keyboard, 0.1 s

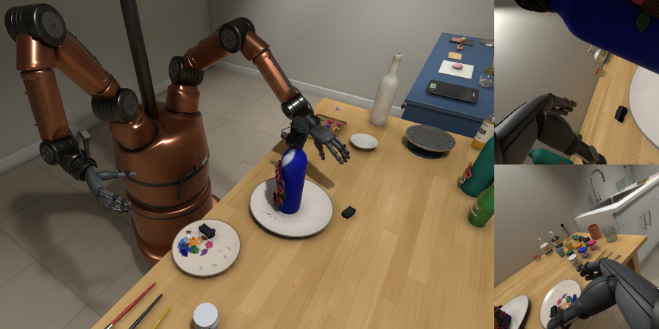R -295 549 579, 94 30 15, 9 18 -98, 81, tips 13 -10 103, 18 89 104, 3 89 105, -11 90 102. L 277 603 779, 46 83 -32, -35 50 79, 81, tips 12 11 103, 18 -89 104, 3 -90 105, -10 -91 102. Camera 739, 1 63 78, 100 -1 0

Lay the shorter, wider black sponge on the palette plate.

L> d9 f11 s18 k3 j3
